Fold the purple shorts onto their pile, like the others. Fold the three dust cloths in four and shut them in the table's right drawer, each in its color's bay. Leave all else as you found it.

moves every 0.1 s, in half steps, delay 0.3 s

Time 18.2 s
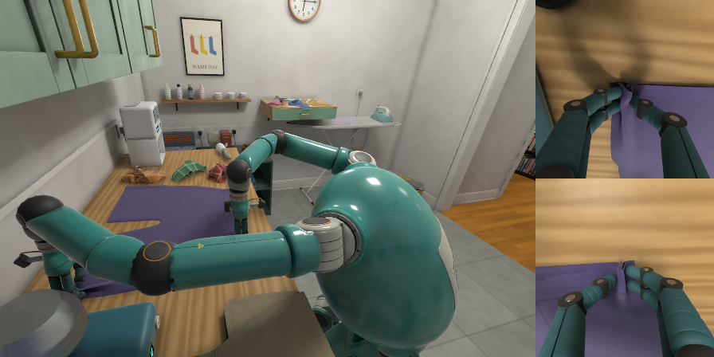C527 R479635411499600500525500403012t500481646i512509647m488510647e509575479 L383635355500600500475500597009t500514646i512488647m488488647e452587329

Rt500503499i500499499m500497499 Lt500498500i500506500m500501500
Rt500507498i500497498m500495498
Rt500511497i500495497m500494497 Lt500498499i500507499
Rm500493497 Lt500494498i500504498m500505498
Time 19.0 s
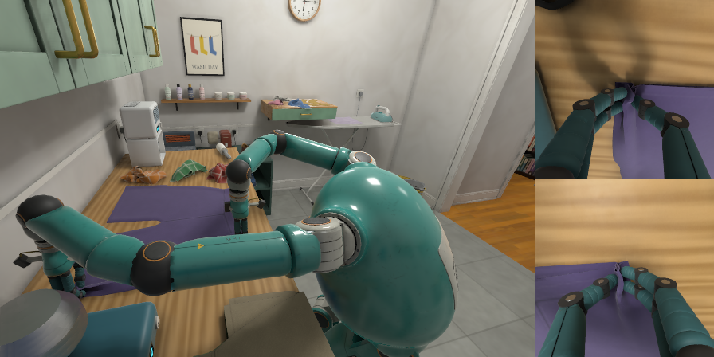C527 R479635411499600500525500403004t500482646i512503646m488503647e509575479 L383635354499600500475500597006t500517646i512495647m488492647e452587329

hold
Rt500515494i500490496m500489495 Lt500485494i500510495m500509496
Rt500524489i500483492m500483491 Lt500477488i500516491m500516492
Rt500527486i500481490m500480489 Lt500474486i500519490m500518491
hold
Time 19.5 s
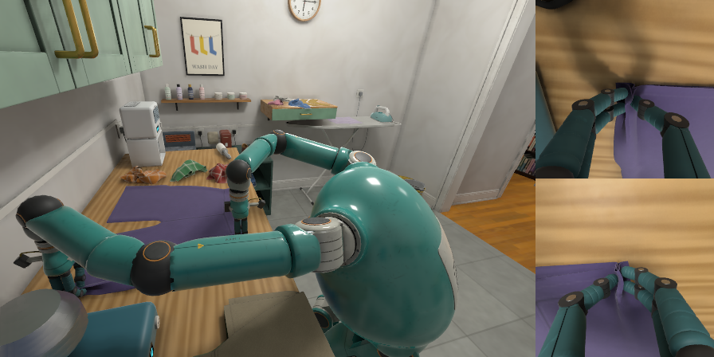C527 R479635411499600500525500403004t500482646i512503646m488503647e509575479 L383635355500600500475500597002t500515646i512496646m488496646e452587329

hold
Lt500475487
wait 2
R500502500 L498498500498498502500
R500500500498500498500 L496490501497498504500
R500498502i500482490 L495480503497500506500
R500496502496500499500 L497474507497500507500
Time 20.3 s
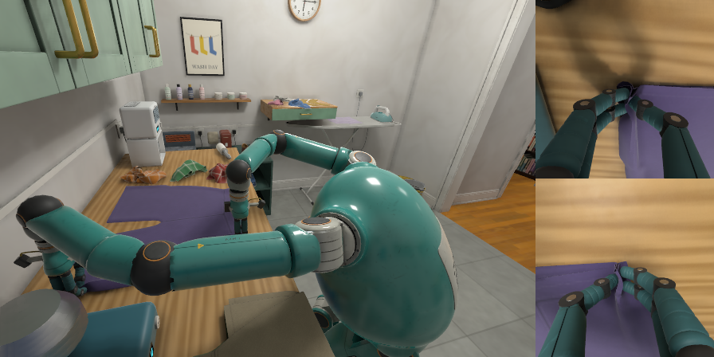C527 R479635411500600500525500403002t500483645i512502646m488502646e509575479 L383635355499600500474500597000t500513645i512498645m488498645e452587329

R500494502496500499500 L498472510497498507500
R499492504496500499500 L498468512497498507500
R499490504496500499500 L495464513495500507500
R499490504496500497500 L497464518494500509500
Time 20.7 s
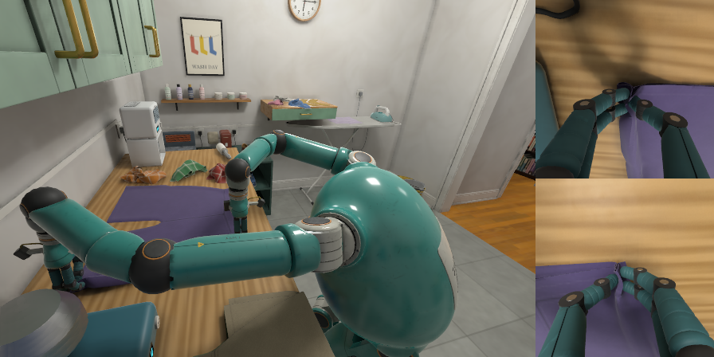C527 R479634411500600498525498403002t500483645i512502646m488502646e510575480 L382631356495600498474501597000t500512645i512498645m488498645e453585329

R499490504496500497500 L496462522496500511500
R499488504496500499500 L496460522496500511500
R499488506496500499500 L495458526494498511500
R499488506494500499500 L494460529494498509500
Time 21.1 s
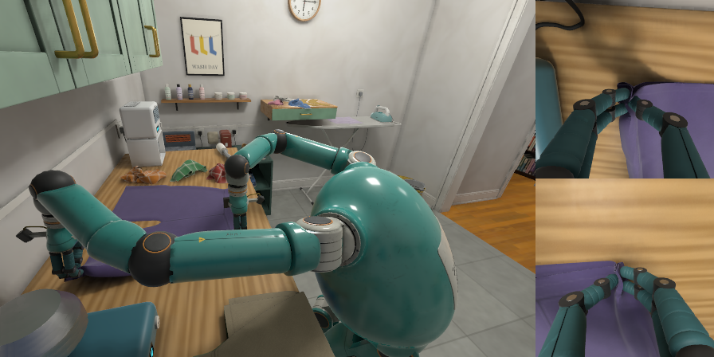C527 R479632412502600495525495403002t500483645i512502646m488502646e510575482 L381623360489599494474503596000t500512645i512498645m488498645e453582330

R499490506494500499500 L494462531494500509500
R499490506496500497500 L492462529494500511500
R499490506496500497500 L492466531494500511500
R499490508496500499500 L494470531494500511500
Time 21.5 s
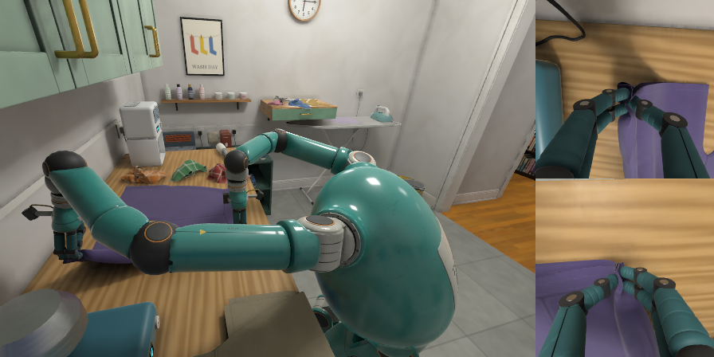C527 R478629413502600491525491404002t500483645i512502646m488502646e511575484 L380614365481598490473504596000t500512645i512498645m488498645e452579333

R499492508496500499500 L494472531494498511500
R499490506494500499500 L494474531496498509500
R499490506 L494476529496500509500
R501492506496500499500 L494478529496500509500
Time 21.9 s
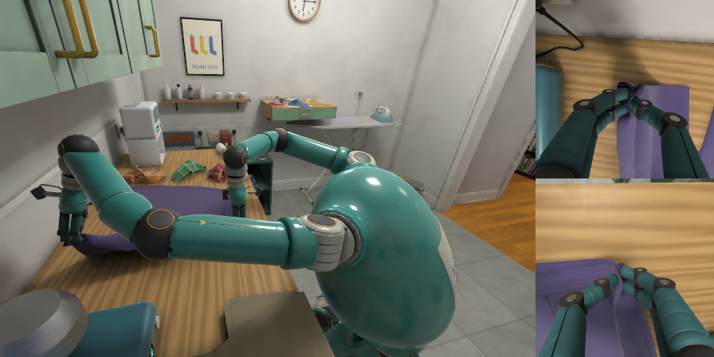C527 R478627414503599488525488404002t500483645i512502646m488502646e512575486 L378606372473595486472506596000t500512645i512498645m488498645e451576339

R501494504 L495482528497500507500
R499494506498500498500 L493484525497500507500
R499494506498500498500 L494488521497498506500
R499498504498500500500 L497492518497498504500
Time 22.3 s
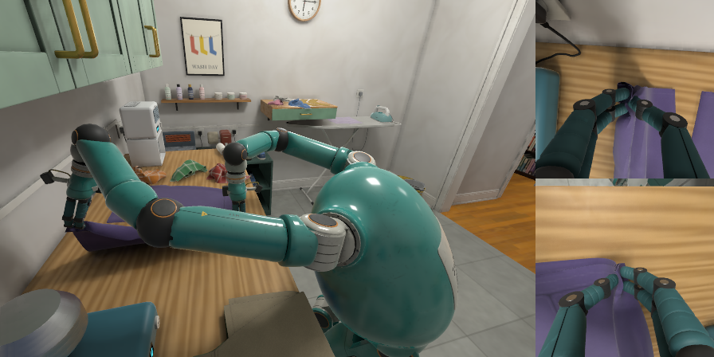C527 R478625415504599485525484404002t500483645i512502646m488502646e513575488 L377601379467593483471507596000t500512645i512498645m488498645e451573344

R500500502 L498494510
L500498502500500502500
hold
hold
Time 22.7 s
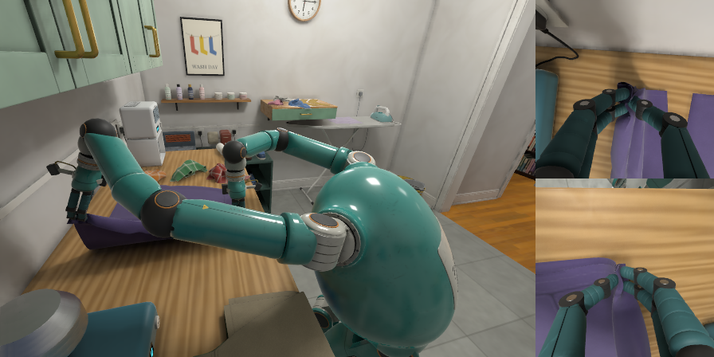C527 R478624416505599484525483405002t500483645i512502646m488502646e513575489 L376599383464591481470508595000t500512645i512498645m488498645e451572349

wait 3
B501500500
B504496500
B509490500
B514484500
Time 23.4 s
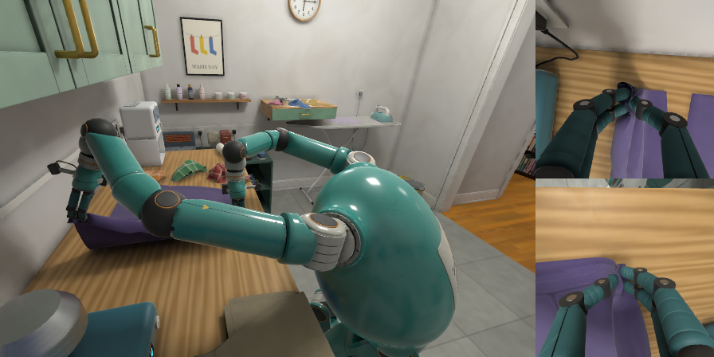C527 R478624416505599484525483405002t500483645i512502646m488502646e513575490 L376598383463591481470508595000t500512645i512498645m488498645e451572349

B519479500
B523475500
B526471500
B529468500
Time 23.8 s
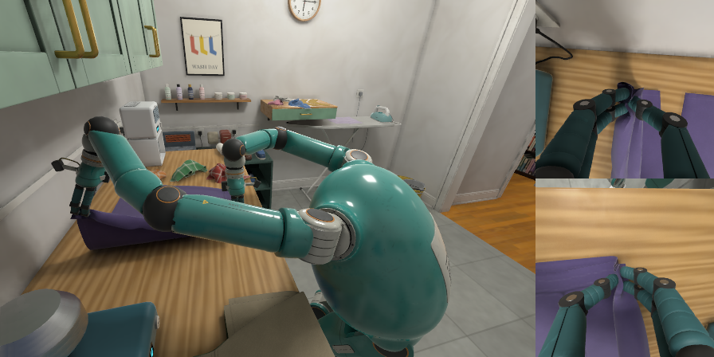C527 R476624423505599484525483405002t500483645i512502646m488502646e512575494 L374598389463591481470508595000t500512645i512498645m488498645e450572354

B531466500
B532465500
B532465500
B531466500
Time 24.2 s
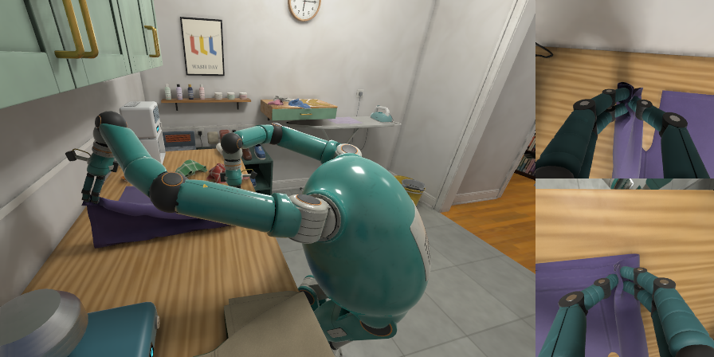C527 R471624443505599484525483405002t500483645i512502646m488502646e507575516 L369598409463591481470508595000t500512645i512498645m488498645e444572376

B529468500
B527471500
B524474500
B520478500
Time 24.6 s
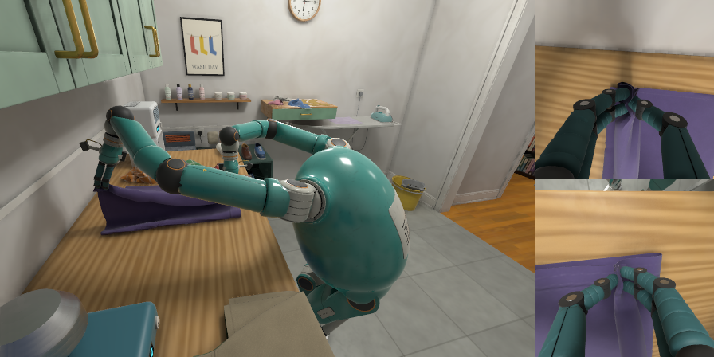C527 R467624461505599484525483405002t500483645i512502646m488502646e503576531 L365599427463591481470508595000t500512645i512498645m488498645e441572391

B515483500
L500498498 B510489500
B505495500
hold
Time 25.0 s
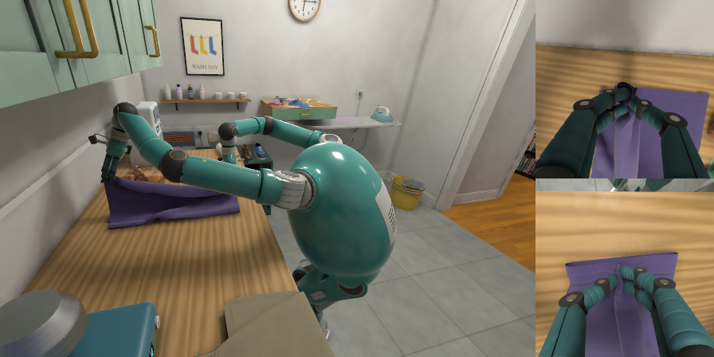C527 R463624475505599483525483405002t500483645i512502646m488502646e499576547 L362599442463591481470508595000t500512645i512498645m488498645e437572407

hold
hold
hold
hold
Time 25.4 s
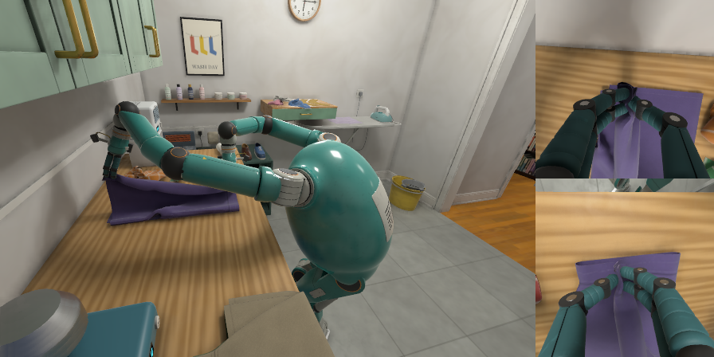C527 R463624478505599484525483405002t500483645i512502646m488502646e498576551 L361598444463591481470508595000t500512645i512498645m488498645e436572411

hold
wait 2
R500502502498500500500 L499504508500500502500
L495506515
R500502502496500499500 L494510519499500504500
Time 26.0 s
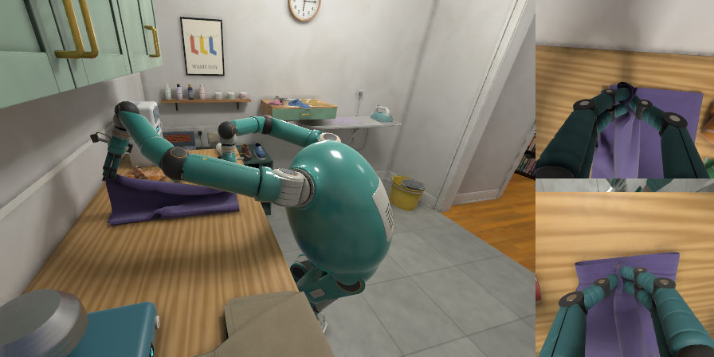C527 R463624477505599484525483405002t500483645i512502646m488502646e498576551 L361598444463591481470508595000t500512645i512498645m488498645e436572411

R500502502496500499500 L494510521499500506500
R499504504496500499500 L493514525499502506500
R499504506494500499500 L492516529499502506500
R499504506494500497500 L490520531499500508500
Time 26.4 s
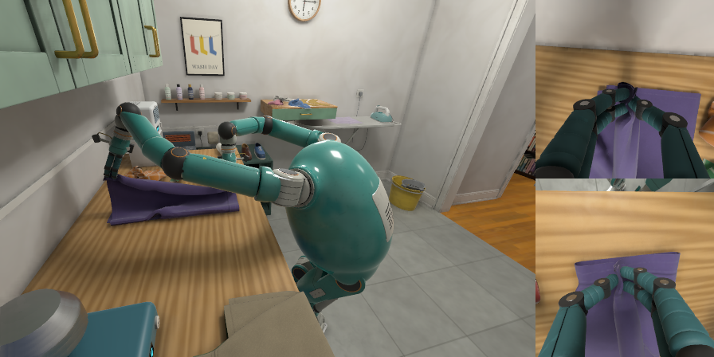C527 R463625478505598482525481405002t500483645i512502646m488502646e498576552 L360600447462590481470508595000t500512645i512498645m488498645e436572412

R499504504494500497500 L490522533499500508500
R499506504494500499500 L492524533499500508500
R499506506492500499500 L491526535499502508500
R499504506492500499500 L491526537500502508500
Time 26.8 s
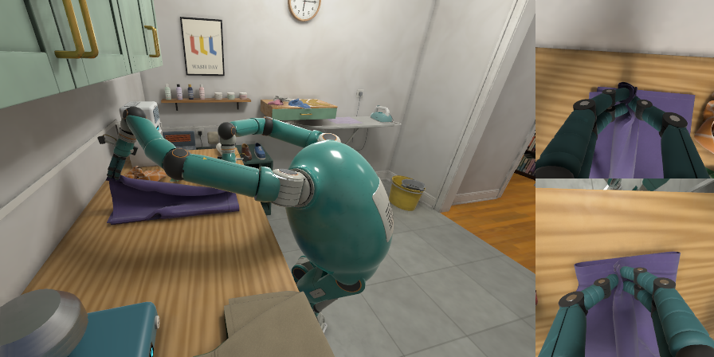C527 R462625479506597478525477406002t500483645i512502646m488502646e499578554 L358603453457588480470507595000t500512645i512498645m488498645e435574416

R497506506492500499500 L489528537500500510500
R497506506492500499500 L490528533498500510500
R499504506493500497500 L492530531499502508500
R499504506493500497500 L490530531499500508500
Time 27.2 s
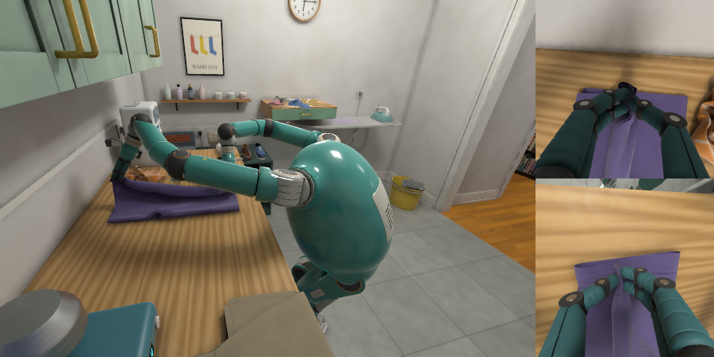C527 R462627480507596473524472407002t500484645i512502646m488502646e500581556 L356609461452586480471506595000t500512645i512498645m488498645e435577421

R497506506494500499500 L490530531499500508500
R497506506494500499500 L492530531498502510500
R499506504494500499500 L493530527498502510500
R501506504494500499500 L494528523500500508500
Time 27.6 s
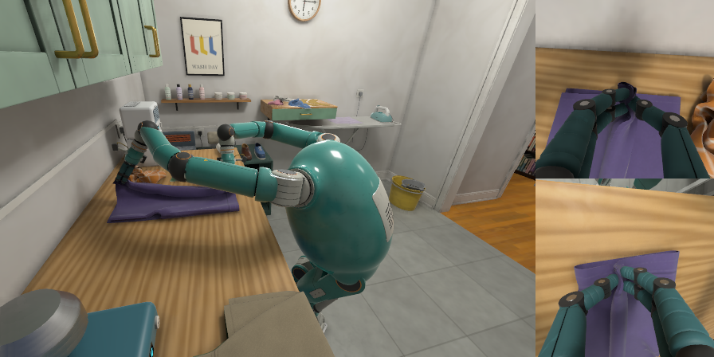C527 R461628481509594467524466409002t500484645i512502646m488502646e501584559 L354616468447582479471506595000t500512645i512498645m488498645e435581426

R501504504494500499500 L494526521501500506500
R499504504494500497500 L495524517499500506500
L495522517499500506500
R500502502496500499500 L495520513499500506500
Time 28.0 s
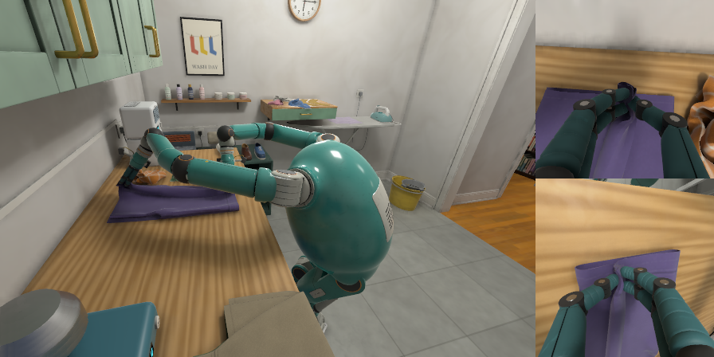C527 R461629482509593463524462411002t500484645i512502646m488502646e502587561 L353622474442578479471505596000t500512645i512498645m488498645e435585430

R502502502 L496516509
R502502502498500500500 L497508506
L498502502
hold
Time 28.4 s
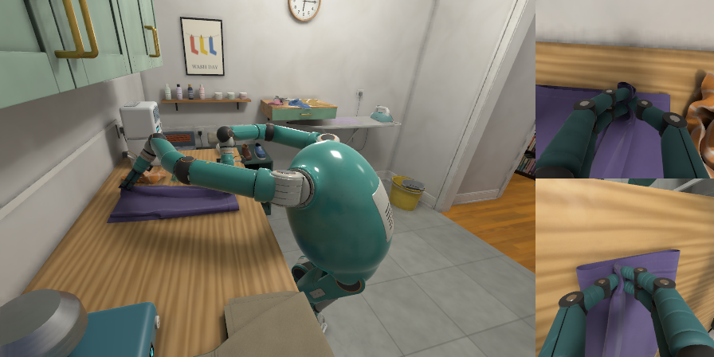C527 R460630482510591460523459412001t500484645i512502646m488502646e502588562 L352627478439576478471504596000t500512645i512498645m488498645e435587433

hold
R502502500496498497500 L498504500
R500504502494498497500 L500510500
R499506504494498497500 L502512500
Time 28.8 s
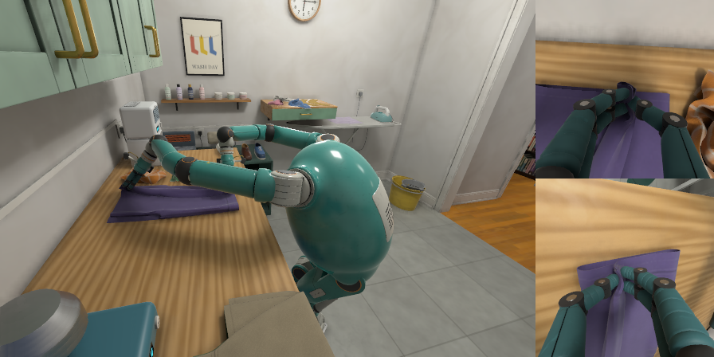C527 R460630482510591459523458412001t500484645i512502646m488502646e503589562 L351628479438576478471504596000t500512645i512498645m488498645e436588434

R500506502494500499500 L502510500
R502504500496500499500
hold
hold
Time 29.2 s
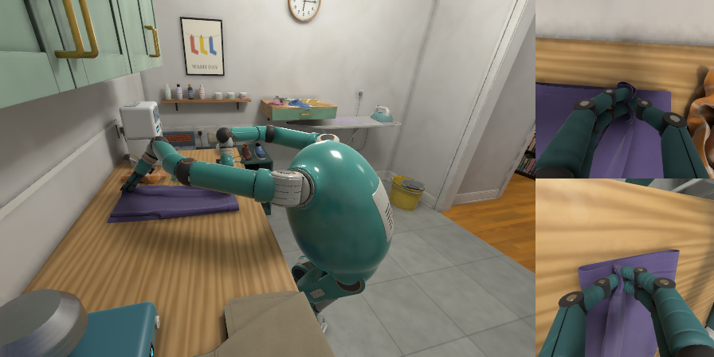C527 R460631483512589456523454414001t500484645i512502646m488502646e503591563 L352630479438576478471504596000t500512645i512498645m488498645e435589434

R500500500
L500502500
Rt500524488i500484491m500483490 Lt500478488i500515491m500514492
Rt500512494i500498496m500497496 Lt500491495i500501498m500500498
Rt500494499i500518500m500518500 Lt500510500i500481501m500481502
Rt500485501i500525501m500525501 Lt500520501i500474501m500477502
Rt500481502i500527501m500527501 Lt500522502i500473501m500473502
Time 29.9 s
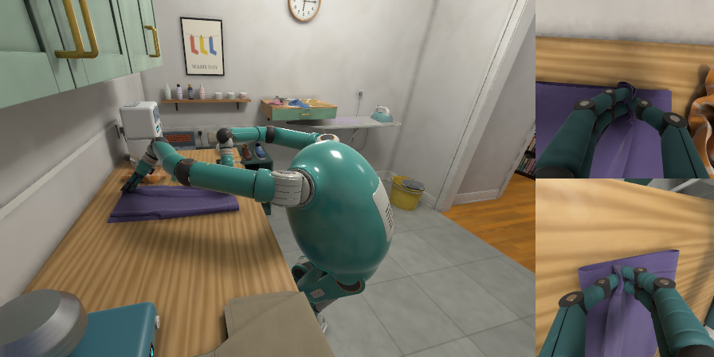C527 R460631483512588455523453415002t500484645i512503646m488503646e503592563 L352630479438576478471504596000t500512644i512498645m488498645e435589434

Rt500488501i500516500m500516500 Lt500513501i500484501m500484501
Rt500496500i500506500m500506500 Lt500504500i500494500m500492500
Li500499500m500498500
hold
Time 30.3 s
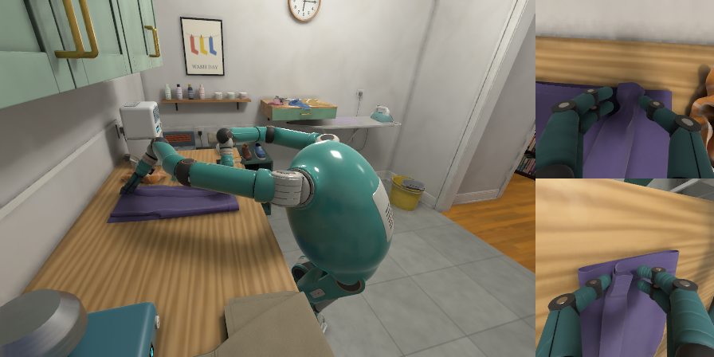C527 R460631483512588455523453415041t500470646i512528647m488528647e503592563 L352630479438575478471504596041t500530645i512472646m488473647e435589434

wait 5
R500500500502500500500 L500498500502502500500
R498500500506500501500 L500498500504504501500
R498498500508500501500 L500498500506504501500
R500498502510500502500 L500500500506504499500
R500500502509500504500 L500500502506504499500
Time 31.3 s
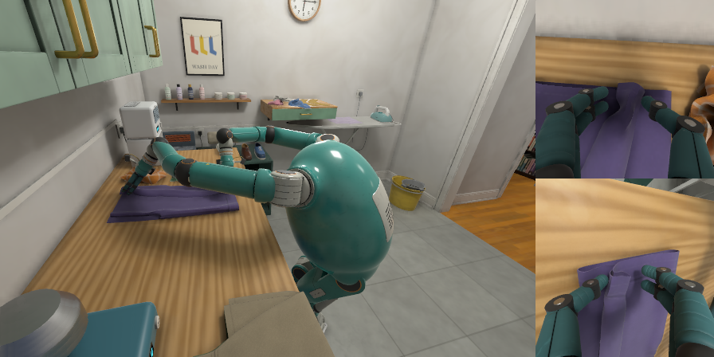C527 R460631483512589455523454414045t500468645i512531647m488530647e503591563 L352630479438576479471504596046t500532645i512469646m488469647e435589433

R498500502511500504500 L500498502506506499500
R498500502512500502500 L499498504508506500500
R497500504514500503500 L497498504508506500500
R497500506513502505500 L499498506508508500500
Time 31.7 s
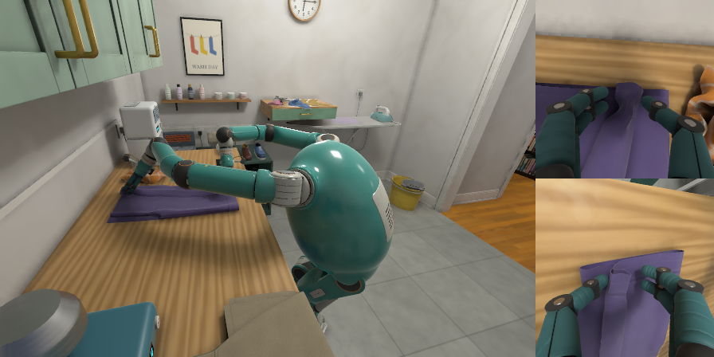C527 R460631483511592461524460411046t500468645i512531647m488530647e502589562 L352630479437576484474499597046t500532645i512469646m488469647e435589430

R497498504515500505500 L499498508510508500500
R497498506515500505500 L497498507510508500500
R497500506515500505500e496472487 L497498507511508498500
R497500507518500503500 L498498512511508498500
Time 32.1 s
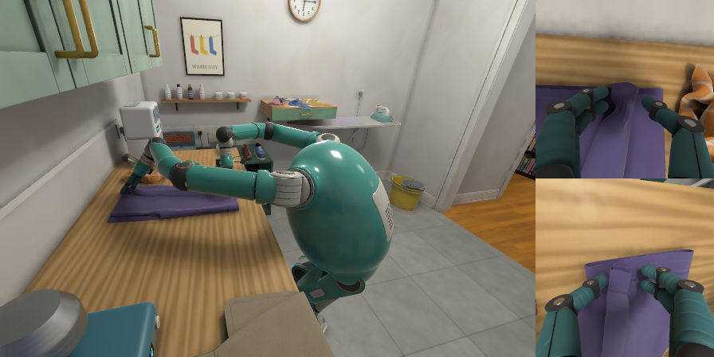C527 R459631484508595471524469408046t500468645i512531647m488530647e501585559 L352630480437577492479494598046t500532645i512469646m488469647e434589426

R497498507518500503500 L498496512510508500500
R498500510517500505500 L496498509512508500500
R498500510519500506500 L496498511513508498500
R496500509519500506500 L495498517513508498500
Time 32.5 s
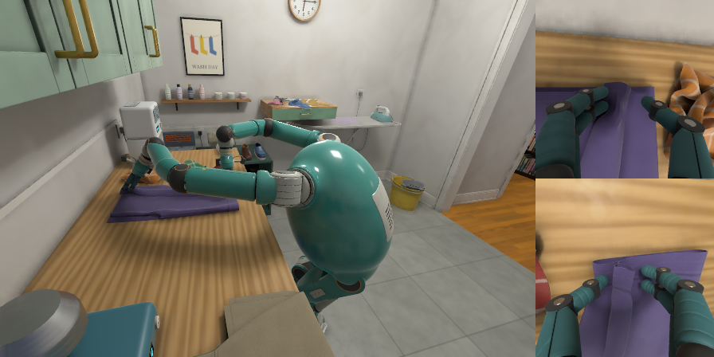C527 R458631486505599484525484405046t500468645i512531647m488530647e500579555 L351629483438578503486485598046t500532645i512469646m488469647e434590423

R495498513519500506500 L494496523512510500500
R495500517519500506500 L492498529512510500500
R494498519520500504500 L492498529513508498500
R494498523520500504500 L494498523513508498500
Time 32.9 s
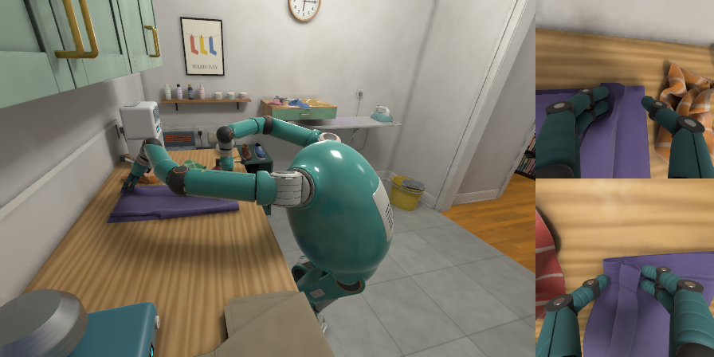C527 R458631488501600497526497403046t500468645i512531647m488530647e499576552 L350629486439578513491477597046t500532645i512469646m488469647e434591421

R496498524519500506500 L495494517513508498500
R496498520517500505500 L498492510508504500500
R495496515515500505500 L502488502504502501500
R496492509511500504500 L502482500
